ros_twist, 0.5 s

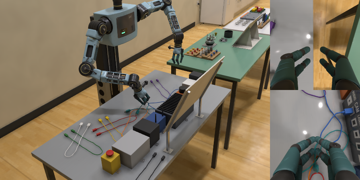R 375 -169 67, 5 43 -90, 99 -10 0, 0, tips 19 -5 132, 19 6 133, -19 7 132, -19 -7 132. L 297 419 121, 0 0 -100, 0 100 0, 24, tips 19 20 131, 19 -20 131, -19 -21 131, -19 21 131. Base. Camera 1326 -1434 1051, -55 68 -49, 79 61 -6

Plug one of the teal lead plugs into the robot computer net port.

right_twist: {linear: {x: 0.004, y: 0.027, z: 0.038}, angular: {x: -0.05, y: 0.01, z: -0.10}}
right_gripper: {position: 0.000}
right_thumb: {thumb_x: 0.000, thumb_y: 0.036, thumb_z: -0.031}
right_index: {index_x: 0.000, index_y: -0.043, index_z: -0.057}
right_middle: {middle_x: 0.000, middle_y: -0.044, middle_z: -0.053}
right_ring: {ring_x: 0.000, ring_y: 0.044, ring_z: -0.051}
left_twist: {linear: {x: 0.000, y: 0.000, z: 0.000}, angular: {x: 0.00, y: 0.00, z: 0.00}}
left_gripper: {position: 0.024}
left_thumb: {thumb_x: 0.000, thumb_y: 0.000, thumb_z: 0.000}
left_index: {index_x: 0.000, index_y: 0.000, index_z: 0.000}
left_middle: {middle_x: 0.000, middle_y: 0.000, middle_z: 0.000}
left_ring: {ring_x: 0.000, ring_y: 0.000, ring_z: 0.000}
cmd_vel: {linear: {x: 0.000, y: 0.000}, angular: {z: 0.000}}
